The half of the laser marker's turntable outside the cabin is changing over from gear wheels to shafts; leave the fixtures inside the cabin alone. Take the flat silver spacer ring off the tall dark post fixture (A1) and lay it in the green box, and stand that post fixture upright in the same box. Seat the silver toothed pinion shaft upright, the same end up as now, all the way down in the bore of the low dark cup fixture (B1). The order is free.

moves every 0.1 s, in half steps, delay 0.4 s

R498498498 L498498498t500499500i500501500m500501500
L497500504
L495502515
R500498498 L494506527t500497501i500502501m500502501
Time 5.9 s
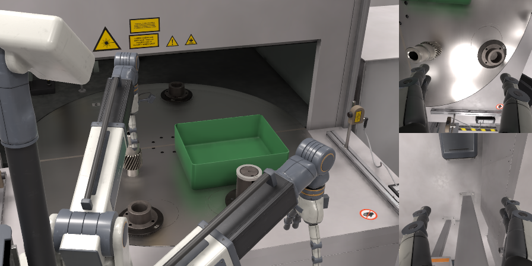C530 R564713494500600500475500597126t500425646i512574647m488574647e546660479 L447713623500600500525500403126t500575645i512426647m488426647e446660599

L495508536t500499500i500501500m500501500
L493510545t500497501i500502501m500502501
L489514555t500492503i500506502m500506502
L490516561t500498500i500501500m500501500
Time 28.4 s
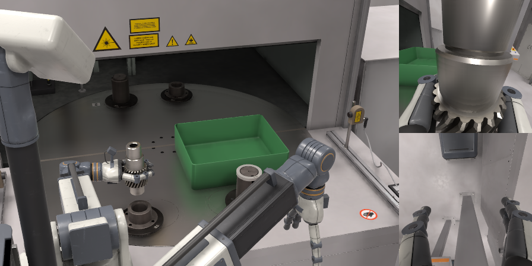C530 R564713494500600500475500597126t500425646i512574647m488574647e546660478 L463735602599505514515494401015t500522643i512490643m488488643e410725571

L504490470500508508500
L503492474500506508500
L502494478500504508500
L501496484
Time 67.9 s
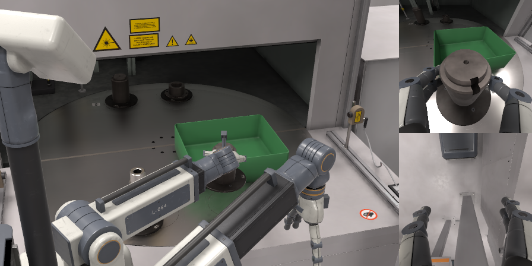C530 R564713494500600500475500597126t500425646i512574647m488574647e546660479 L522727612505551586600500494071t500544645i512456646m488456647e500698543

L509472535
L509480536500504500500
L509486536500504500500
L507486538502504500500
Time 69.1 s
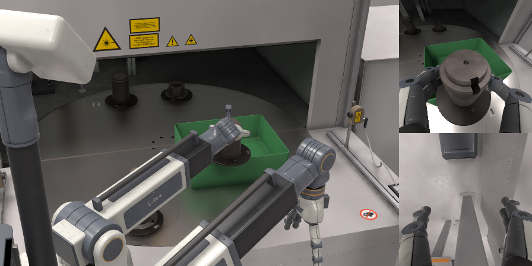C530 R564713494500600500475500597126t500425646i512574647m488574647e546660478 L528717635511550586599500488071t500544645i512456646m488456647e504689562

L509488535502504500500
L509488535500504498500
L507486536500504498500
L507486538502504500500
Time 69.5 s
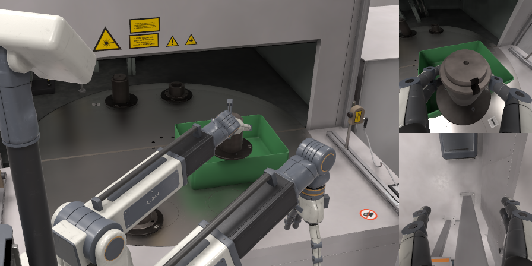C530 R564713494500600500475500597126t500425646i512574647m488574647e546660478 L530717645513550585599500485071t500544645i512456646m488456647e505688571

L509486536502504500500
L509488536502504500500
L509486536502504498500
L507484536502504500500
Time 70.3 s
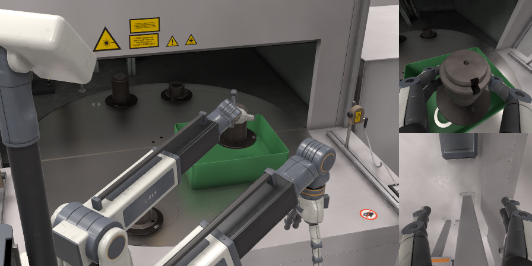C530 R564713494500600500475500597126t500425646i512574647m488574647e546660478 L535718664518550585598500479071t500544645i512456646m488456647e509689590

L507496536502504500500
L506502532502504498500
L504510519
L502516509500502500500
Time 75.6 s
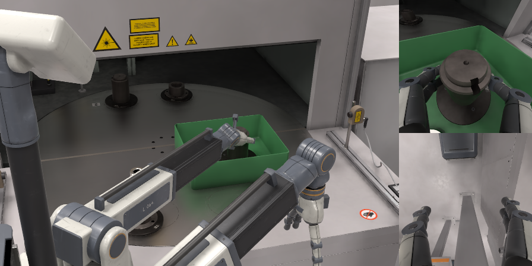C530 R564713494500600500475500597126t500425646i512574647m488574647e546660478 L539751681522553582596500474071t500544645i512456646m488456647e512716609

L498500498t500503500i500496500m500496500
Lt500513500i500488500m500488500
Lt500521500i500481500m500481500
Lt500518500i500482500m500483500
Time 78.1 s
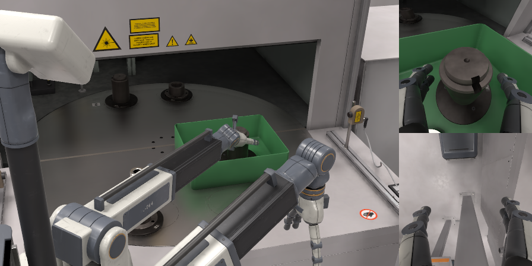C530 R564713494500600500475500597126t500425646i512574647m488574647e546660479 L539752681522553582596500474120t500569646i512432647m488432647e512716610

L493436476498502500500
L494432468494502501500t500502500i500498500m500498500
L492438458491502502500t500501500i500499500
L492446447491504502500m500499500
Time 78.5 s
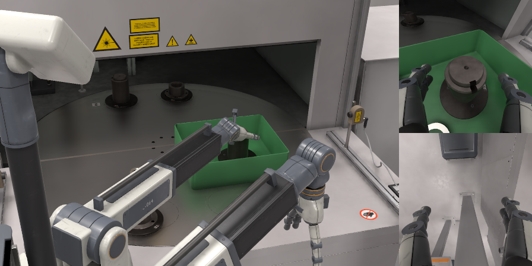C530 R564713494500600500475500597126t500425646i512574647m488574647e546660479 L538744679522554581596500474126t500572646i512429647m488429647e511709608

L490456437491506502500
L488466430491508504500
L488472426489508504500
L489472424489506504500
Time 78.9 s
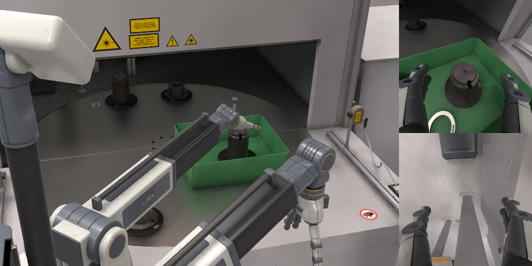C530 R564713494500600500475500597126t500425646i512574647m488574647e546660479 L537732673523558578596500473126t500575646i512426647m488426647e510697603

L488472426489506504500
L490470431489506504500
L491472435489506504500
L492474439491506504500
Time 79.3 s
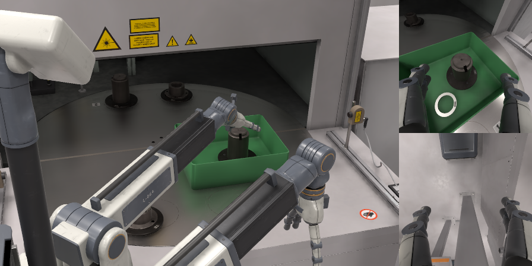C530 R564713494500600500475500597126t500425646i512574647m488574647e546660479 L535724658525564573595500467126t500575646i512426646m488426647e506688593

L493478444491506502500
L494482448491506502500
L493482454493504503500
L494484460495504503500
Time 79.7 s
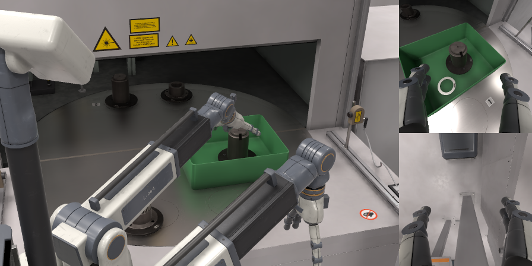C530 R564713494500600500475500597126t500425646i512574647m488574647e546660479 L533719643526570567593500463126t500575646i512426646m488426647e503681582

L495488466495504503500
L496488471496502501500
L495488476496502501500
L495490483
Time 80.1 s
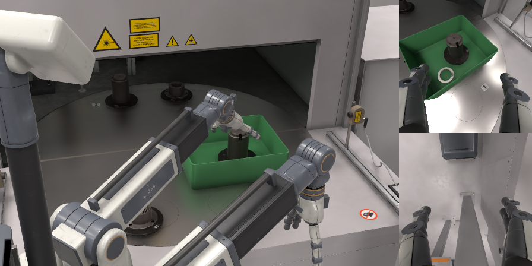C530 R564713494500600500475500597126t500425646i512574647m488574647e546660479 L532715632527574562592500460126t500575646i512426646m488426647e500676574

L496494489
hold
hold
hold
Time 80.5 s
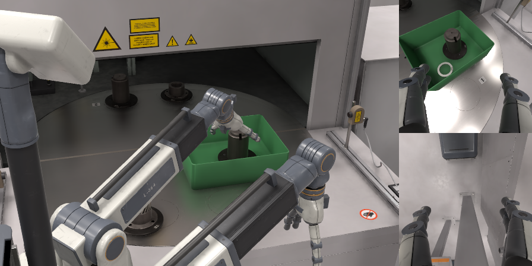C530 R564713494500600500475500597126t500425646i512574647m488574647e546660479 L531713626528576559591500458126t500575646i512426646m488426647e499673570

hold
hold
hold
hold
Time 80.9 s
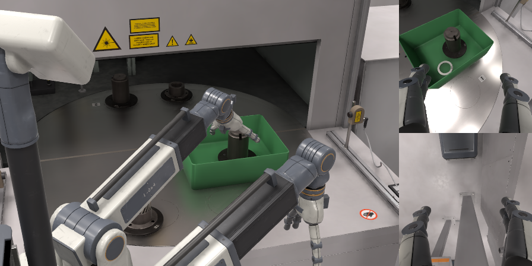C530 R564713494500600500475500597126t500425646i512574647m488574647e546660479 L530713625528577558590500457126t500575646i512426646m488426647e499673569

hold
hold
hold
hold
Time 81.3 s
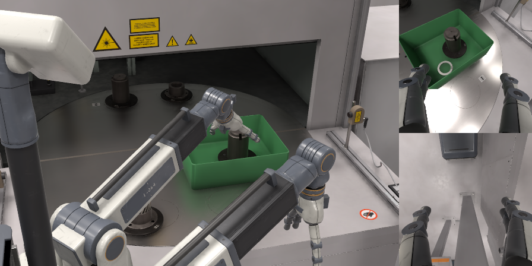C530 R564713494500600500475500597126t500425646i512574647m488574647e546660479 L530713625528577558590500457126t500575646i512426646m488426647e499673569

hold
hold
hold
hold
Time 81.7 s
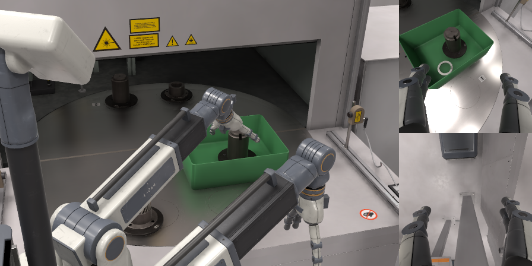C530 R564713494500600500475500597126t500425646i512574647m488574647e546660479 L530713625528577558590500457126t500575646i512426646m488426647e499673569

done
